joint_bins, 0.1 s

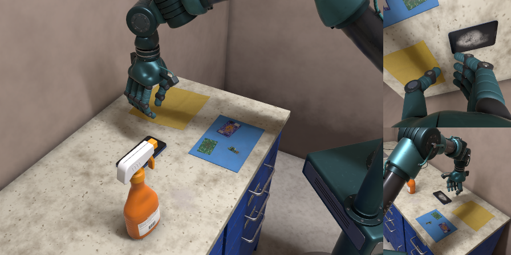R joints -61 43 76 -2 60 -56, 344 595 109, -1 3 -100, -48 88 3, 27, tips 0 -24 144, 35 22 147, 12 22 146, -12 22 146, -35 21 147. Camera -442 688 681, 74 -20 -64, -26 -97 -1

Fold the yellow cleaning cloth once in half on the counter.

132 132 126 129 127 111 56 128 128 128 128 128 128 128 128 128 128 128 128 128 128 128
